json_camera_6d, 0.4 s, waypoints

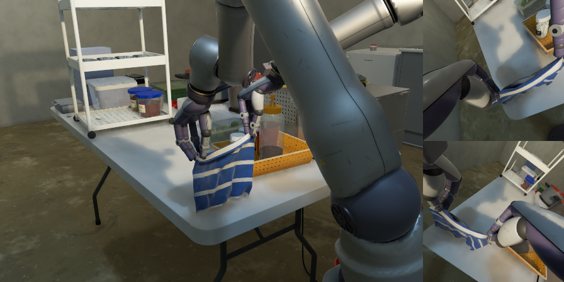R 102 -30 968, -5 98 20, -65 -19 74, 0, tips 17 42 138, 23 55 138, 6 53 139, -12 53 134. L -26 31 894, 16 97 16, 61 3 -79, 0, tips 18 -45 135, 23 -61 138, 5 -60 138, -12 -54 134. Camera 481, -3 -95 -32
{"right": {"position": [0.102, -0.030, 0.968], "rotation": [-0.758, 0.099, -0.645, -0.651, -0.185, 0.736], "gripper": 0.000, "thumb": [0.017, 0.042, 0.138], "index": [0.023, 0.055, 0.138], "middle": [0.006, 0.053, 0.139], "ring": [-0.012, 0.053, 0.134]}, "left": {"position": [-0.026, 0.031, 0.894], "rotation": [0.772, -0.229, 0.593, 0.615, 0.029, -0.788], "gripper": 0.000, "thumb": [0.018, -0.045, 0.135], "index": [0.023, -0.061, 0.138], "middle": [0.005, -0.060, 0.138], "ring": [-0.012, -0.054, 0.134]}}

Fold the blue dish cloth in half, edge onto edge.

{"right": {"position": [0.087, -0.025, 0.995], "rotation": [-0.755, 0.102, -0.648, -0.652, -0.213, 0.727], "gripper": 0.000, "thumb": [0.019, 0.063, 0.131], "index": [0.022, 0.042, 0.133], "middle": [0.005, 0.046, 0.135], "ring": [-0.012, 0.054, 0.134]}, "left": {"position": [-0.039, 0.042, 0.921], "rotation": [0.772, -0.229, 0.593, 0.615, 0.037, -0.787], "gripper": 0.000, "thumb": [0.019, -0.066, 0.126], "index": [0.022, -0.044, 0.131], "middle": [0.005, -0.052, 0.134], "ring": [-0.012, -0.054, 0.134]}}
